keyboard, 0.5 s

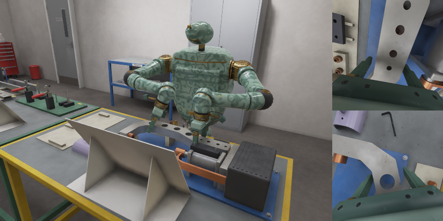R -73 472 995, -40 92 2, 6 0 100, 84. L 156 475 831, 0 100 0, -52 0 -86, 84. Base. Camera 545, 1 36 93, 100 -2 0

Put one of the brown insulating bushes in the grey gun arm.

R> d4 r10 j1 L> r10 w1
